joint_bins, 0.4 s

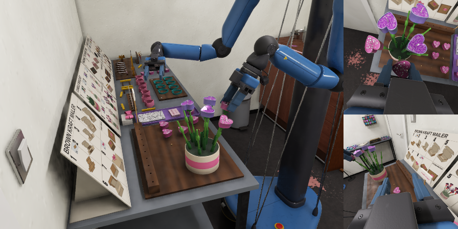R joints 27 18 79 73 -93 -83, 594 -235 260, 42 86 -29, 90 -44 0, 57. L joints -14 -12 135 -4 -89 6, 441 140 245, 55 -7 -83, -12 -99 1, 42. Torso joints 839. Base. Camera 899 829 660, -30 -83 -48, -93 37 -6

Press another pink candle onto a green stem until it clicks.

128 128 128 128 128 128 154 128 128 123 128 133 128 86 128 128 128 128
